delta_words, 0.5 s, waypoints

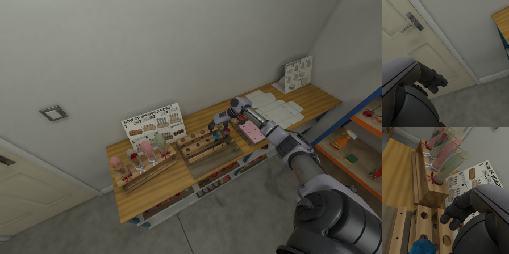R 166 726 543, -2 100 -1, -100 -2 -4, 61, tips 15 9 124, 24 84 125, 5 85 126, -11 40 66, -27 38 59. L -475 691 -131, 0 100 0, 74 0 -67, 96, tips 15 12 123, 26 -105 124, 5 -106 125, -16 -106 122, -40 -102 103. Base. Head -48 52. Camera 1024, 0 79 62, 100 0 0

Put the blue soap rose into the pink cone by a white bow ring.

R right 3 down 44 near 2 tipaway 0 open 1t500500500i500499500m500500500r500500500l500500499 L right 0 tipaway 0 B500501500 E500500
